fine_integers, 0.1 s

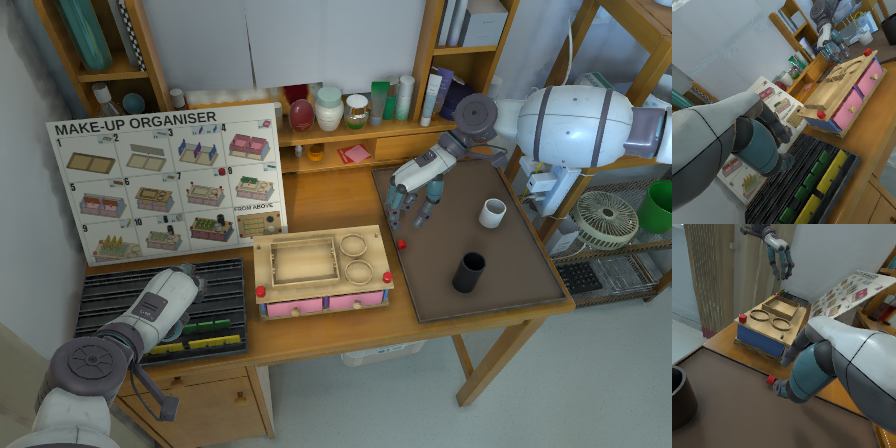R 715 39 821, -25 18 -95, 17 98 14, 14, tips 21 33 153, 23 82 155, 9 54 93. L 647 506 891, 40 -13 -91, -66 65 -38, 20, tips 21 -38 153, 29 -78 155, 5 -78 154. Base. Camera 223 442 1605, 55 -26 -79, -39 -92 4
71494,3931,82140,-2163,-28565,-2405,1450,2095,3323,15298,2277,8227,15527,886,5399,9251,64706,50630,89088,-11327,25536,-4044,2008,2108,-3756,15315,2935,-7788,15475,540,-7819,15420,0,0,0

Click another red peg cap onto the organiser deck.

70872,4329,80863,-2170,-28578,-2401,1488,2090,3304,15300,2266,8213,15522,883,5404,9267,64712,50636,89144,-11323,25530,-4046,2031,2114,-3697,15314,2933,-7880,15479,541,-7824,15417,1,8,-1
